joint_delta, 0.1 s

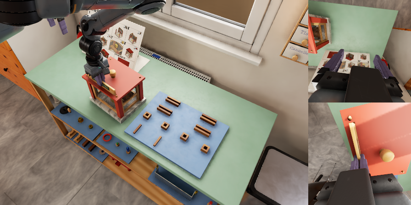R joints 74 20 -127 108 -53 -26 90, 292 -109 214, 0 0 -100, 99 -12 0, 7. L joints 84 47 -113 111 -66 -14 -34, 395 239 320, 0 0 -100, 12 99 0, 93. Torso joints 784. Base. Camera -177 -714 978, 52 34 -79, 55 -84 0

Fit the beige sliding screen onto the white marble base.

R482505521491480492492493 B500500500
